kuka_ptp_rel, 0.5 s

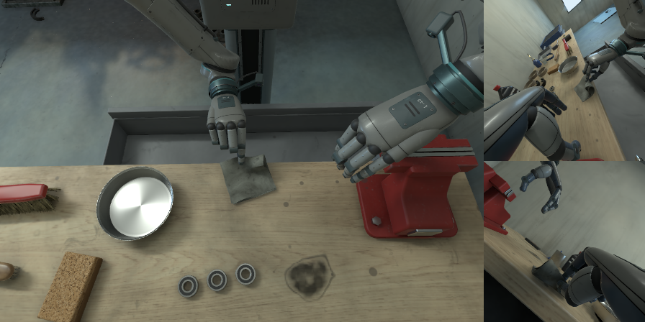R joints 135 15 36 130 -14 87 -63, 551 -9 930, 71 12 -70, 69 12 72, 0, tips 17 46 120, 16 61 122, 6 36 81, -8 28 65, -16 31 57. L joints 115 49 81 73 -25 -92 -15, 597 191 1051, 0 0 -100, -38 93 0, 60, tips 15 -10 122, 21 -85 123, 4 -85 123, -13 -85 119, -28 -87 105. Torso joints 714. Camera 804 21 1438, -43 -5 -90, -3 100 -4

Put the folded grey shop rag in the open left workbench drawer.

R: PTP_REL {A1 6.23, A2 9.50, A3 3.45, A4 2.73, A5 11.72, A6 -17.29, A7 -4.74}
R: GRIP(0.5)
R: SET_middle({middle_x -0.8, middle_y -0.1, middle_z -2.8})
R: SET_ring({ring_x -0.8, ring_y 0.9, ring_z -0.2})
L: PTP_REL {A1 0.04, A2 -0.06, A3 0.01, A4 -0.09, A5 0.06, A6 -0.08, A7 0.03}
L: GRIP(59.9)
